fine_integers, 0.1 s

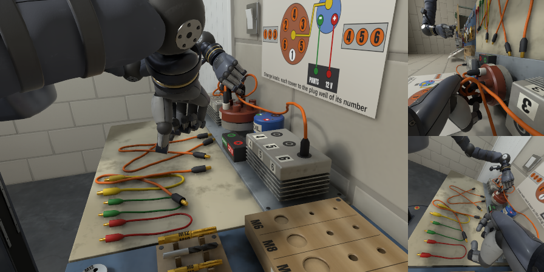R 391 -309 143, -16 6 -98, 34 94 0, 12, tips 17 28 107, 17 66 108, 6 43 74, -10 40 66, -22 39 60. L 653 48 129, 68 -28 -68, 37 93 -1, 2, tips 16 -34 107, 18 -58 110, 7 -45 63, -10 -43 56, -22 -42 51. Base. Camera 372 -721 321, 18 91 -37, 98 -21 -6
39115,-30852,14323,-5111,-29247,-446,1225,1733,2769,10675,1727,6644,10788,634,4344,7401,-982,4031,6574,-2167,3893,5957,65269,4794,12874,4383,22882,-2047,214,1579,-3415,10706,1804,-5789,10971,665,-4471,6258,-981,-4344,5609,-2176,-4183,5087,0,0,0

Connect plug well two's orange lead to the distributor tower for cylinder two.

39013,-30823,14411,-5114,-29260,-449,1249,1734,2762,10676,1706,6610,10773,632,4320,7388,-984,4031,6576,-2150,3894,5969,64903,5312,11968,4556,23635,-1827,0,2094,-5854,8993,2428,-3402,9093,672,-4481,6265,-1006,-4357,5571,-2138,-4185,5102,-10,0,-1
